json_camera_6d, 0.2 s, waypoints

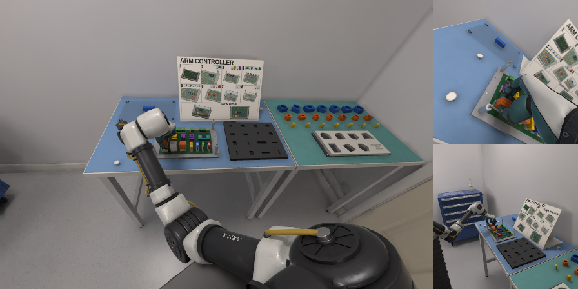R -219 -7 693, -9 67 74, -9 -74 66, 14, tips 15 31 124, 23 60 125, 6 60 125, -10 42 56, -21 42 51. Base. Head -36 40. Camera 574, 9 -68 -73
{"arm": {"position": [-0.219, -0.007, 0.693], "rotation": [-0.991, 0.010, -0.130, -0.094, -0.742, 0.663], "gripper": 0.014, "thumb": [0.015, 0.031, 0.124], "index": [0.023, 0.060, 0.125], "middle": [0.006, 0.060, 0.125], "ring": [-0.010, 0.042, 0.056], "little": [-0.021, 0.042, 0.051]}, "base": [0.000, 0.000, 0.000], "head": [-0.627, 0.697]}

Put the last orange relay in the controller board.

{"arm": {"position": [-0.219, -0.006, 0.694], "rotation": [-0.992, 0.010, -0.130, -0.094, -0.742, 0.663], "gripper": 0.000, "thumb": [0.018, 0.060, 0.112], "index": [0.021, 0.045, 0.119], "middle": [0.005, 0.046, 0.119], "ring": [-0.010, 0.042, 0.057], "little": [-0.021, 0.041, 0.052]}, "base": [0.000, 0.000, 0.000], "head": [-0.626, 0.697]}
